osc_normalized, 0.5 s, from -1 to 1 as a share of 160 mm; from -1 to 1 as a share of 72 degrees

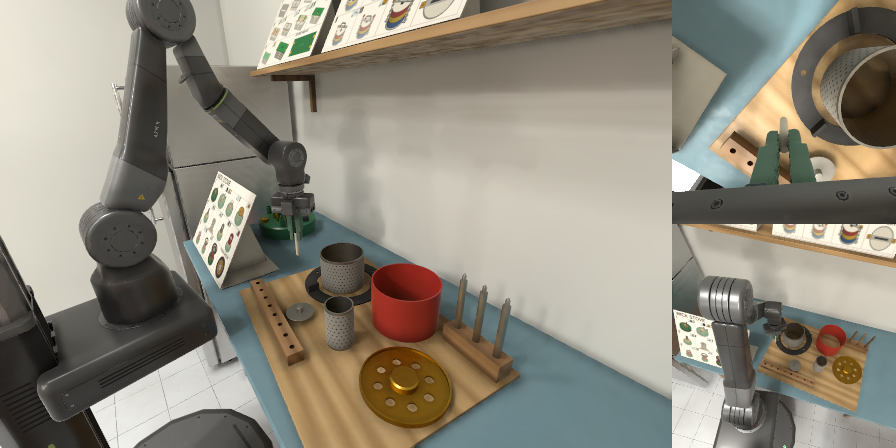R 449 -73 158, -1 0 -100, 52 -85 0, 9. Base. Camera -14 -732 520, 63 67 -39, 72 -70 -4

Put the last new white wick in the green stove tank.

[0.418, 0.588, 0.050, 0.000, 0.000, 0.000, 0.89, 0.000, 0.000, 0.000]
